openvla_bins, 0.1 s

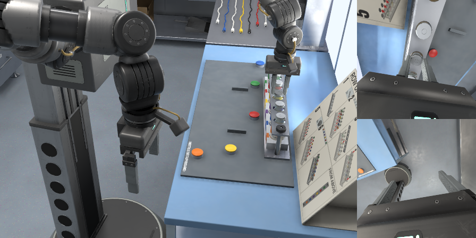R -70 98 893, 0 82 58, -28 55 -78, 110. L 343 -98 1491, 0 82 58, -99 -8 12, 29. Base. Camera 915, 0 -82 -58

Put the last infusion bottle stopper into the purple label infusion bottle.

128 128 128 128 128 128 255 128 126 127 128 128 128 46 128 128 128
